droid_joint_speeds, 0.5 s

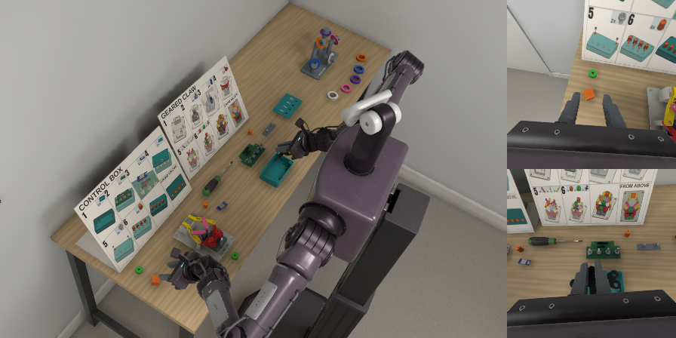R joints 33 97 -104 134 32 -32 -110, 345 -336 169, 71 -1 -70, 0 -100 0, 11. L joints 16 74 -67 119 5 -44 -99, 444 277 119, 67 1 -74, 2 -100 0, 37. Torso joints 863. Base. Camera 35 915 1674, 18 -58 -79, -88 -45 13

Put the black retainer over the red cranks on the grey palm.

[0.04, -0.17, 0.17, 0.02, -0.41, 0.21, -0.32, 1.00, 0.00, 0.00, 0.00, 0.00, 0.00, 0.00, 0.00, 0.66, 0.000, 0.000, 0.000, 0.000]
